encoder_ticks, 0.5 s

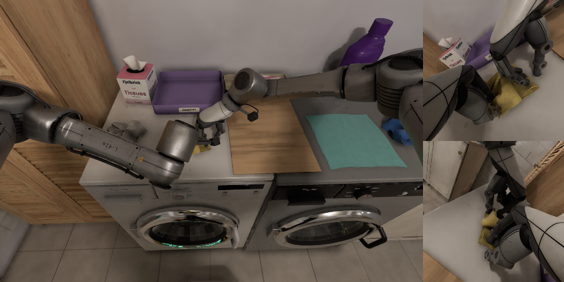R joints 81 40 -100 78 -41 40 106, 598 6 17, -1 4 -100, -15 99 4, 12, tips 16 37 134, 25 65 135, 6 65 135, -11 65 131. L joints 72 44 -96 130 29 -98 125, 551 92 21, 9 3 -100, -95 -29 -9, 0, tips 17 -43 133, 17 -60 134, 7 -48 68, -11 -47 60. Torso joints 702. Base. Head 0 49. Camera 134 0 548, 66 0 -75, 0 -100 0
2973,2503,912,2941,1578,2507,3253,12,16,37,134,25,65,135,6,65,135,-11,65,131,2871,2543,952,3531,2381,936,3476,0,17,-43,133,17,-60,134,7,-48,68,-11,-47,60,702,0,0,2048,2048,2603

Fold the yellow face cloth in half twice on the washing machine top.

2973,2500,910,2938,1577,2507,3253,12,16,36,134,25,65,136,7,65,136,-11,66,131,2865,2539,948,3525,2372,938,3477,0,18,-53,130,19,-50,131,7,-48,69,-11,-47,60,702,0,0,2048,2048,2603
